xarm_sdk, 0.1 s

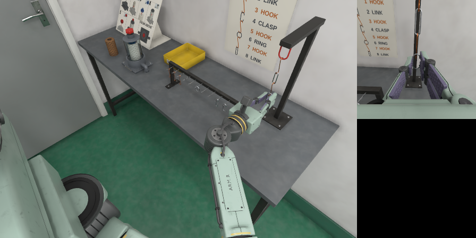R 846 -45 241, 100 5 0, 5 -100 5, 16. Base. Camera 316 -281 738, 38 54 -75, 78 -62 -5
arm.set_servo_cartesian([846.2, -44.9, 240.6, 90.2, -87.0, 92.6])
arm.set_gripper_position(114)
base.move(0.0, 0.0, 0.0)

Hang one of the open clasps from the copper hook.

arm.set_servo_cartesian([850.1, -44.3, 238.6, 90.0, -87.0, 92.8])
arm.set_gripper_position(94)
base.move(0.1, 0.1, 0.0)
